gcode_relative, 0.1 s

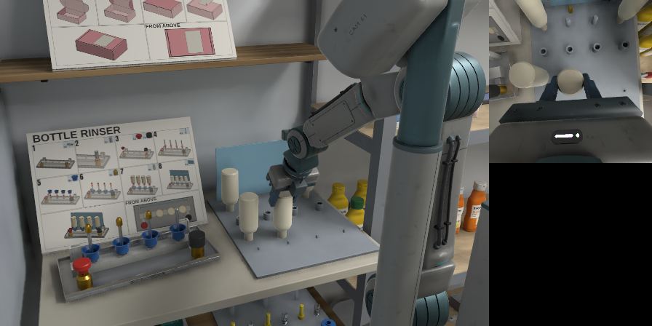R 471 46 114, 50 0 -86, 0 -100 0, 47. Base. Camera -456 497 633, 87 -33 -38, -35 -94 0

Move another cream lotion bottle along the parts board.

G91 G1 X0.0 Y0.0 Z0.0 A0.0 B0.0 C0.0 S63.9
